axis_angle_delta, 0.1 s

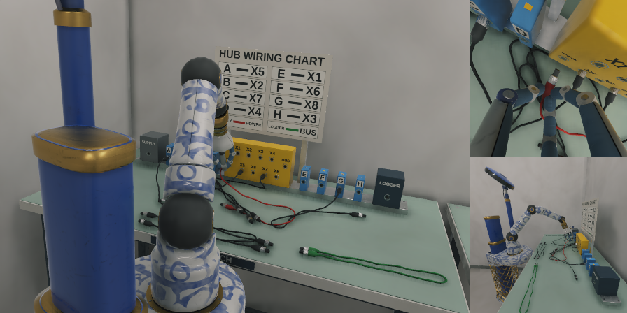R 605 290 83, 36 8 -93, 18 -98 -1, 7, tips 0 -15 147, 6 8 144, -6 6 143. Base. Camera -480 -447 545, 80 51 -31, 55 -83 6

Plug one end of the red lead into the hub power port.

position: 0.3 0.0 -0.8; rotation: 0.74 -0.63 -0.26 0.4; gripper: 0.0; thumb: 0.0 1.5 -0.7; index: -1.1 -1.2 -0.8; middle: 0.9 -0.8 -0.6
base: 0.0 0.0 0.0
